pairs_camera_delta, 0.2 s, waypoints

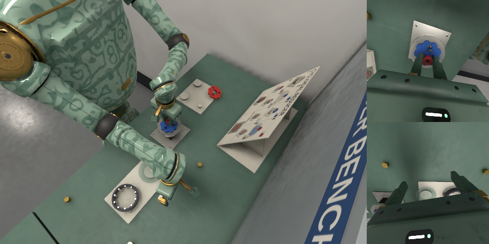R -35 222 681, 1 54 84, -41 77 -49, 110. L -64 -5 825, 1 54 84, -82 -49 32, 25. Base. Camera 806, -1 -54 -84

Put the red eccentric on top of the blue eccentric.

R: position x=+0 y=+0 z=+0 | L: position x=+0 y=+4 z=+4 grip=-9
